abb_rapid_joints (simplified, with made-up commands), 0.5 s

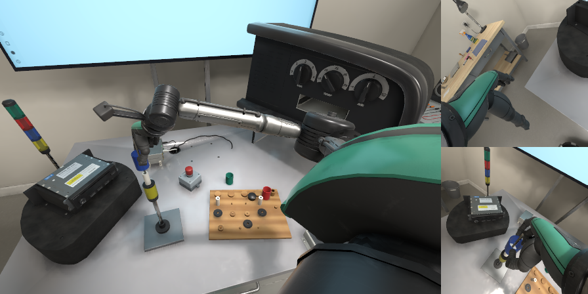R joints 55 55 -54 115 47 -73 72, 514 -163 1131, 7 30 -95, 97 -23 -1, 19, tips 17 24 106, 17 71 107, 6 45 65, -10 42 58, -22 41 53. L joints 7 14 -5 119 -9 -96 39, 449 280 1018, -1 0 -100, -82 -57 1, 96, tips 15 12 123, 21 -106 124, 4 -106 125, -13 -107 122, -28 -104 102. Torso joints 414. Base. Head -42 38. Camera 67 -58 1486, 58 -53 -62, -67 -74 0
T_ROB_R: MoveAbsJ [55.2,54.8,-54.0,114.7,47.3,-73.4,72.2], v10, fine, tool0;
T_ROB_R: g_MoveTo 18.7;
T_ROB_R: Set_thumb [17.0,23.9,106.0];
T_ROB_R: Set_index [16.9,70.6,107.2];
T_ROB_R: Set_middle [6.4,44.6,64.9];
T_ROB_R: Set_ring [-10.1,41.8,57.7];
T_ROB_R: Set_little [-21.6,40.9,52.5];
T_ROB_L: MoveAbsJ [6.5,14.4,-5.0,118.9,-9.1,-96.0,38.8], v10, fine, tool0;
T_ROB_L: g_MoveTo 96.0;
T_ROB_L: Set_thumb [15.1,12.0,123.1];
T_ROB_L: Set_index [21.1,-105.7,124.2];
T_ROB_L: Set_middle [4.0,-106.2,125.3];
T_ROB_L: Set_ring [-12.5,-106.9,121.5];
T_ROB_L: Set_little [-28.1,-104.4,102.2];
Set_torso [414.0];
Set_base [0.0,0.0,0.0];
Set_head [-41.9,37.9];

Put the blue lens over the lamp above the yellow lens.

T_ROB_R: MoveAbsJ [49.1,54.4,-58.1,112.5,39.7,-66.0,75.3], v150, fine, tool0;
T_ROB_R: g_MoveTo 3.5;
T_ROB_R: Set_thumb [17.1,27.6,105.0];
T_ROB_R: Set_index [17.8,67.4,106.1];
T_ROB_R: Set_ring [-10.5,41.1,58.2];
T_ROB_R: Set_little [-21.3,40.9,52.5];
T_ROB_L: MoveAbsJ [6.4,14.3,-5.1,118.7,-9.1,-95.7,38.9], v10, fine, tool0;
Set_torso [415.5];
Set_base [0.0,-0.2,0.0];
